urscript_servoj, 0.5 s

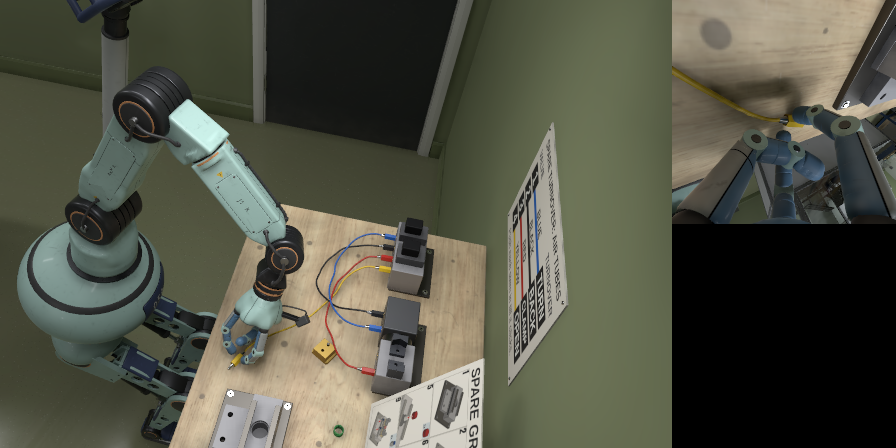R joints 18 10 117 -32 54 125, 307 -231 15, -25 -43 -87, -44 -75 50, 28, tips 0 28 102, 16 9 147, -17 9 147. Torso joints 177. Camera 453 -812 1137, 1 65 -76, 99 10 10
servoj([0.3128, 0.1698, 2.0446, -0.5650, 0.9500, 2.1732])
rq_move(205)
set_thumb([0.000, 0.028, 0.102])
set_index([0.016, 0.009, 0.147])
set_middle([-0.017, 0.009, 0.147])
set_torso([0.177])

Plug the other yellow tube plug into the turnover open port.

servoj([0.3146, 0.1781, 2.0513, -0.5724, 0.9333, 2.1779])
rq_move(204)
set_index([0.017, 0.010, 0.146])
set_middle([-0.017, 0.010, 0.147])
